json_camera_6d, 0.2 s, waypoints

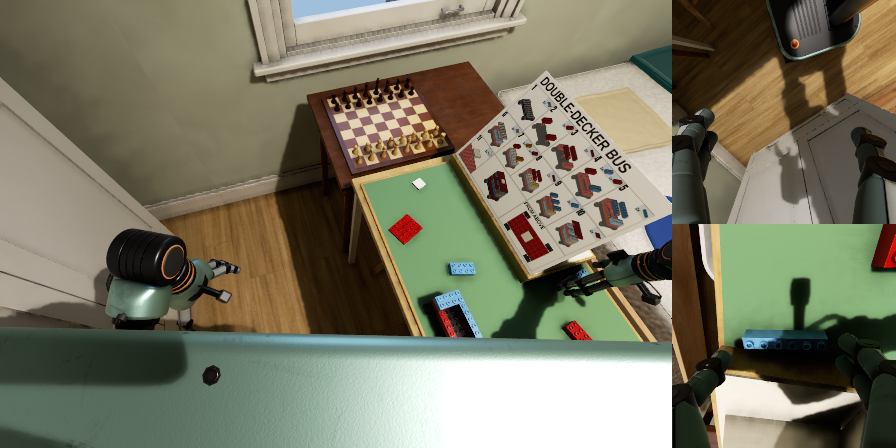R 632 134 780, -9 29 95, -85 47 -23, 103, tips 0 -61 145, 12 60 147, -12 59 147. L -253 153 619, 0 46 89, -38 82 -43, 126, tips 0 75 145, 12 -74 147, -12 -74 147. Base. Camera 817, 0 -46 -89
{"right": {"position": [0.632, 0.134, 0.780], "rotation": [0.517, 0.831, -0.204, -0.851, 0.473, -0.229], "gripper": 0.103, "thumb": [0.000, -0.061, 0.145], "index": [0.012, 0.060, 0.147], "middle": [-0.012, 0.059, 0.147]}, "left": {"position": [-0.253, 0.153, 0.619], "rotation": [0.924, 0.340, -0.176, -0.382, 0.819, -0.428], "gripper": 0.126, "thumb": [0.000, 0.075, 0.145], "index": [0.012, -0.074, 0.147], "middle": [-0.012, -0.074, 0.147]}, "base": [0.000, 0.000, 0.000]}

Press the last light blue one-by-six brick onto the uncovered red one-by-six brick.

{"right": {"position": [0.632, 0.141, 0.793], "rotation": [0.523, 0.827, -0.205, -0.847, 0.478, -0.232], "gripper": 0.105, "thumb": [0.000, -0.061, 0.145], "index": [0.012, 0.061, 0.147], "middle": [-0.012, 0.060, 0.147]}, "left": {"position": [-0.253, 0.154, 0.619], "rotation": [0.923, 0.345, -0.170, -0.385, 0.818, -0.427], "gripper": 0.126, "thumb": [0.000, 0.075, 0.145], "index": [0.012, -0.074, 0.147], "middle": [-0.012, -0.074, 0.147]}, "base": [0.000, 0.000, 0.001]}
